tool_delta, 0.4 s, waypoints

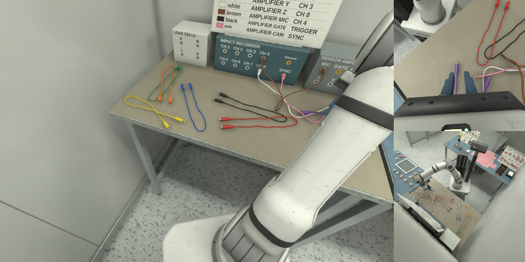R 417 402 410, -44 87 -24, -49 -1 87, 22. Base. Head -10 49. Camera 475, 0 76 65, 100 0 0

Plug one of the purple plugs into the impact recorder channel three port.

R501492533503500495500 B500500500
